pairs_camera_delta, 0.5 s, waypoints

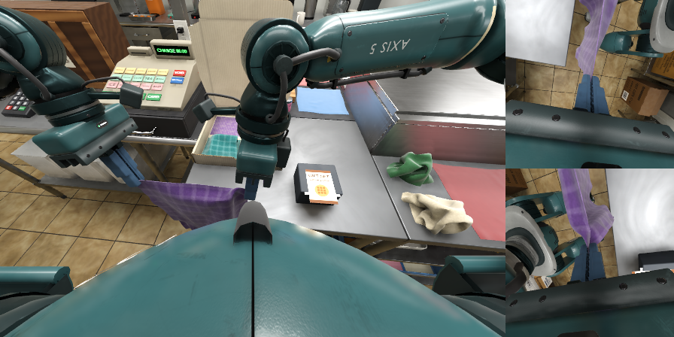R -4 42 310, -12 75 65, 9 -64 76, 2. L -223 19 317, 19 77 61, -10 64 -76, 2. Base. Head 0 52. Camera 497, 0 -62 -79

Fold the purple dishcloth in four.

R: position x=+3 y=-15 z=+24 rotation rx=-1.5 ry=+0.2 rz=+0.3 grip=-2 | L: position x=+2 y=-13 z=+22 rotation rx=-1.6 ry=-0.3 rz=+0.3 grip=-2 | base forward=+0 left=+0 turn_left=+0.0 | head pan=-0.2 tilt=-0.1
